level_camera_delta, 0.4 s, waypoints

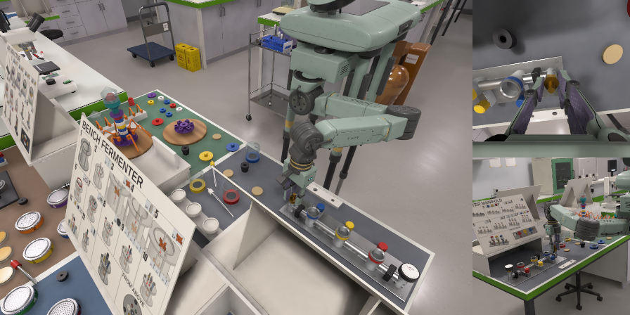R 175 658 546, 0 100 0, -58 0 82, 24. Base. Camera 729, -1 66 75, 100 2 0

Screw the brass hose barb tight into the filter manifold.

R500500500500605500492 B500500500
